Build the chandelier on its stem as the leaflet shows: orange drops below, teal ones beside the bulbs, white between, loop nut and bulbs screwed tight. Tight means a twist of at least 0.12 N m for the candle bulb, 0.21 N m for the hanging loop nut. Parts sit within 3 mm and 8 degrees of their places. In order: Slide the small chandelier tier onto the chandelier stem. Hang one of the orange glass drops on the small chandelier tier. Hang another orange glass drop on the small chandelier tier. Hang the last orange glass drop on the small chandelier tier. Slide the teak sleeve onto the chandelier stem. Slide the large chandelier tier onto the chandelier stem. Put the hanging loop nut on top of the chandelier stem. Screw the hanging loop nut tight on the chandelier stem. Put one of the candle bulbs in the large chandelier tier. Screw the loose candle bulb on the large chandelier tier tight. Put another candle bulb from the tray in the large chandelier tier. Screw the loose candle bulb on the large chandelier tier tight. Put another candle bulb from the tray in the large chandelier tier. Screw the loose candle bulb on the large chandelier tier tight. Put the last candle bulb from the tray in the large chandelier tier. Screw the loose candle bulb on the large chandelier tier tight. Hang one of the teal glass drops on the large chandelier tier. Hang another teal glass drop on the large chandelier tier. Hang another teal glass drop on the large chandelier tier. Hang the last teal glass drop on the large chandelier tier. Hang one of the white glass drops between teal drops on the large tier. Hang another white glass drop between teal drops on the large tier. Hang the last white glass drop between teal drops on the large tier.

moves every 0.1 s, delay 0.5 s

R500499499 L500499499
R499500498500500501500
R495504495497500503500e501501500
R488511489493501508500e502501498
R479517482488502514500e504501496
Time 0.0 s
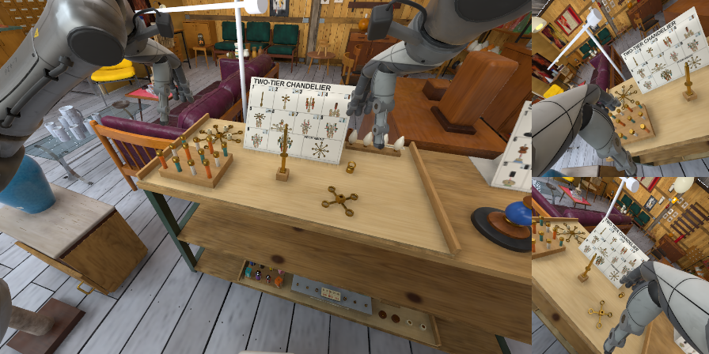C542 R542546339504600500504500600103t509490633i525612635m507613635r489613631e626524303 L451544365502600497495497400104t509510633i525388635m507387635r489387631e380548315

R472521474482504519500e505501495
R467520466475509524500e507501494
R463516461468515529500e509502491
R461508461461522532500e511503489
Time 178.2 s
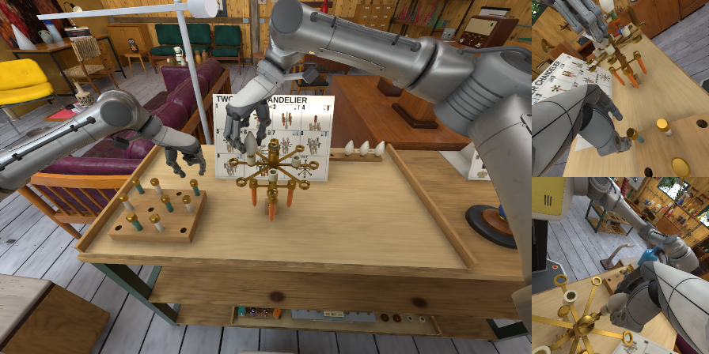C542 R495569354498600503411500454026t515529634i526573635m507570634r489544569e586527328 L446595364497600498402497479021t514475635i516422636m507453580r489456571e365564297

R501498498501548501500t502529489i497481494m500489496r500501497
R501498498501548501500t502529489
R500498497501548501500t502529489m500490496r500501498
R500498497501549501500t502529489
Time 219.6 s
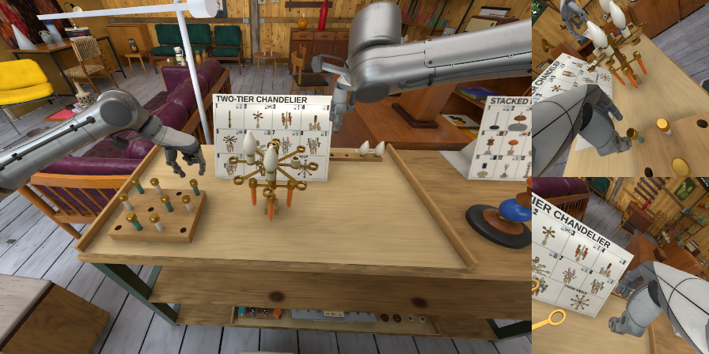C542 R547567383505600499520500598046t514519634i526582635m507582635r489544571e619506302 L446595364497600498402497479021t514475635i516422636m507453580r489456571e365564297

R538518531501487500500e499518509
R538519532501487501500e496521512
R537519532502487501500e492524517
R537518533502487500500
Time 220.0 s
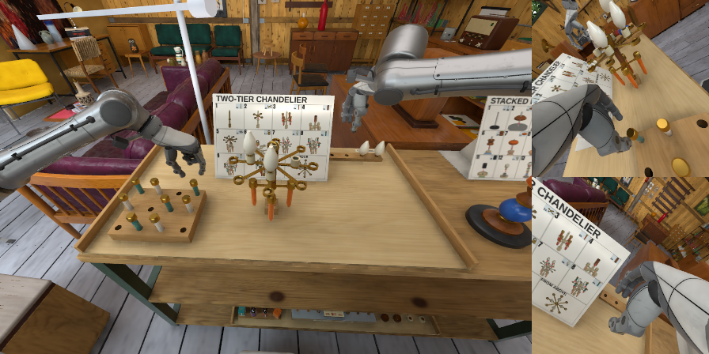C542 R564576397504600499500501600046t514519634i526582635m507582635r489544571e624515302 L446595364497600498402497479021t514475635i516422636m507453580r489456571e365564297

R534523529501486500500
R528531523501486500500
R519534515501488500500
R509529507501491499500
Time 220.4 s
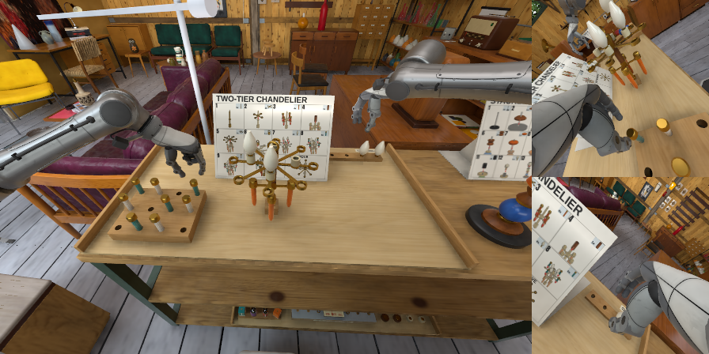C542 R581584410503600500480501598046t514519634i526582635m507582635r489544571e623523306 L446595364497600498402497479021t514475635i516422636m507453580r489456571e365564297

R503518501501495499500
R500507498
R500500498
R500499498500500500500
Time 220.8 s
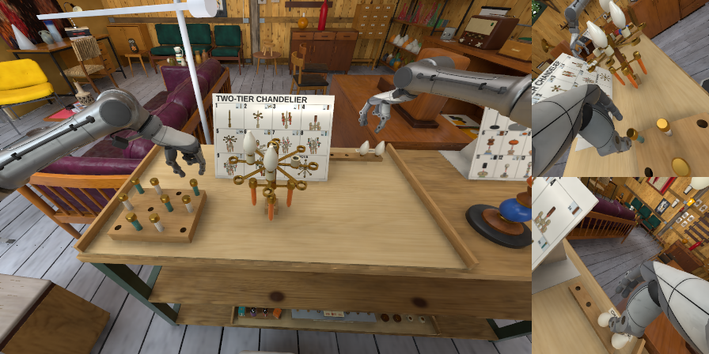C542 R595595421503600501460500592046t514519634i526582635m507582635r489544571e616537315 L446595364497600498402497479021t514475635i516422636m507453580r489456571e365564297

hold
hold
hold
hold
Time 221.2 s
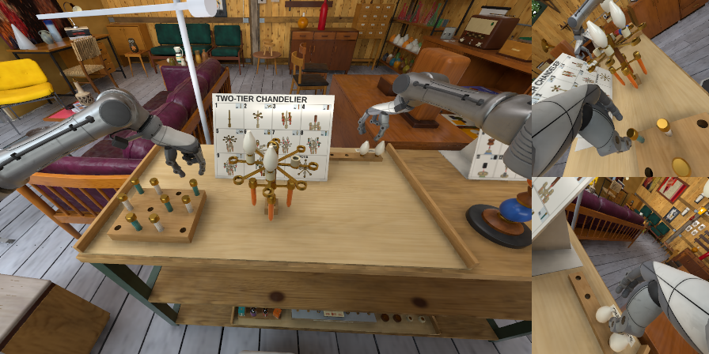C542 R597602422503600502454500589046t514519634i526582635m507582635r489544571e615541317 L446595364497600498402497479021t514475635i516422636m507453580r489456571e365564296

hold
hold
hold
hold
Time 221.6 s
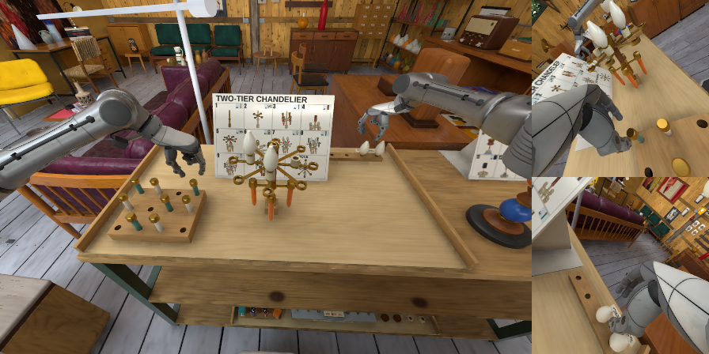C542 R597602422503600502454500589046t514519634i526582635m507582635r489544571e614541317 L446595364497600498402497479021t514475635i516422636m507453580r489456571e365564297

R499498498
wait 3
R500517498
R501533498t500501501i500498500m500498500e494520506
R502537498t501504501i500495500m500494500e493520507
R501528498t501508500i500492500m500491500
R500515498t502510500i500490500m500490500
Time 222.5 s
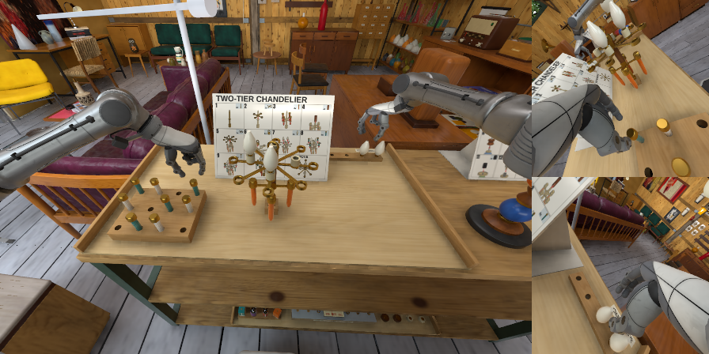C542 R597602422503600502454500589046t514519634i526582635m507582635r489544571e615541317 L446595364497600498402497479021t514475635i516422636m507453580r489456571e365564297

Rt502511500i500489500m500490500
Rt501507500i500498500m500494500
Rt500504499i499498499m499498499
Rt501513496i499495498m499495497r500500498
